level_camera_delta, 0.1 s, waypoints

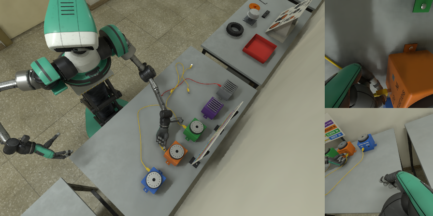R -444 1017 252, 51 57 65, 61 29 -74, 96, tips 15 -12 123, 21 106 124, 4 106 125, -13 107 122, -28 104 102. L 110 1164 271, -6 8 -99, 5 -100 -8, 1, tips 16 -36 124, 16 -58 125, 6 -45 63, -10 -43 56, -22 -42 51. Base. Camera 1207, 8 90 43, 100 -9 0

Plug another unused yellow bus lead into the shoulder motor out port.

R500500499499500501500t500500500 L507498494500500500499t503485495i503515494m500500501r501501501l501501500 B500499500
